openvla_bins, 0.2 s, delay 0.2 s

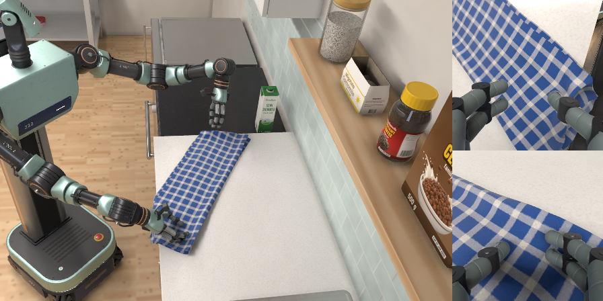R -154 272 1546, 74 36 57, 28 61 -74, 40, tips 0 -29 146, 12 28 147, -12 28 146. L -51 -113 1850, -20 95 23, -35 -28 89, 44, tips 0 31 145, 12 -30 147, -12 -30 147. Camera 2194, 9 -73 -68

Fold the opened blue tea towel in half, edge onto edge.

129 128 128 128 128 128 80 128 128 128 128 128 128 128 128 128 128 128 128 128 128 128 89 128 128 128 128 128 128 128 128 128
